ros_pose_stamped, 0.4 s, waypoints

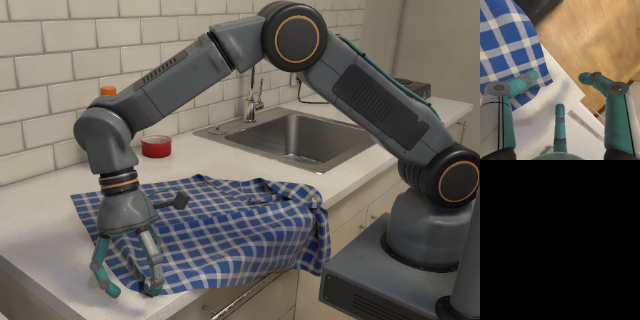R 361 467 951, -34 5 -94, -32 93 17, 71, tips 0 -48 148, 36 21 147, -36 21 147. Camera -139 882 1412, 56 -74 -36, -78 -62 5
pose: {position: {x: 0.3608, y: 0.4674, z: 0.9507}, orientation: {x: 0.175, y: -0.969, z: -0.056, w: 0.165}}
gripper: {position: 0.0713}
thumb: {thumb_x: 0.0000, thumb_y: -0.0478, thumb_z: 0.1479}
index: {index_x: 0.0361, index_y: 0.0209, index_z: 0.1469}
middle: {middle_x: -0.0359, middle_y: 0.0208, middle_z: 0.1465}

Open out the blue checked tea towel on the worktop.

pose: {position: {x: 0.4247, y: 0.4337, z: 0.9979}, orientation: {x: 0.175, y: -0.969, z: -0.057, w: 0.166}}
gripper: {position: 0.1246}
thumb: {thumb_x: 0.0000, thumb_y: -0.0704, thumb_z: 0.1463}
index: {index_x: 0.0611, index_y: 0.0349, index_z: 0.1469}
middle: {middle_x: -0.0609, middle_y: 0.0348, middle_z: 0.1465}
